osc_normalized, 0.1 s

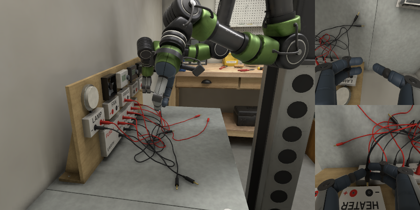R 467 -127 965, 4 0 -100, -5 100 -1, 4, tips 0 -11 127, 12 10 130, -12 10 131. L 317 390 1074, 22 0 -98, 0 100 0, 20, tips 0 19 129, 12 -18 130, -12 -18 130. Base. Camera 225 874 1252, 18 -93 -33, -98 -18 -2

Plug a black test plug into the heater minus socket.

[0.005, 0.001, -0.002, 0.000, -0.002, 0.004, 1.00, 0.000, 0.000, 0.000, 0.000, 0.000, 0.000, 0.000, 0.000, 0.000, 0.000, 0.000, 0.000, 0.000, 0.000, 0.000, 0.68, 0.000, 0.000, 0.000, 0.000, 0.000, 0.000, 0.000, 0.000, 0.000, 0.000, 0.000, 0.000]
